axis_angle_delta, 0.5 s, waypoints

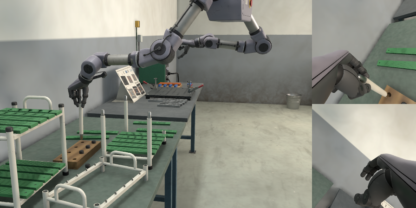R 394 -282 429, 62 11 -78, 74 24 63, 43, tips 15 18 124, 23 76 125, 5 76 125, -11 40 66, -27 38 59. L 592 421 225, 4 1 -100, -96 28 -3, 11, tips 14 -32 124, 21 -58 126, 5 -58 125, -12 -42 56, -28 -39 52. Base. Camera -392 1629 556, 43 -88 -21, -90 -44 0

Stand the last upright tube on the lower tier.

right position: 0.0 0.0 0.0; gripper: 4.3; thumb: 0.0 0.0 0.0; index: 0.0 0.1 0.0; middle: 0.0 0.0 0.0; ring: 0.0 0.0 0.0; little: 0.0 0.0 0.1
left position: -3.3 -2.5 2.4; rotation: -0.03 0.03 -1.00 5.9; gripper: 0.0; thumb: 0.3 -1.8 -0.6; index: -0.1 1.1 -0.4; middle: 0.0 0.6 -0.3; ring: 0.0 0.0 0.0; little: 0.0 0.0 0.0
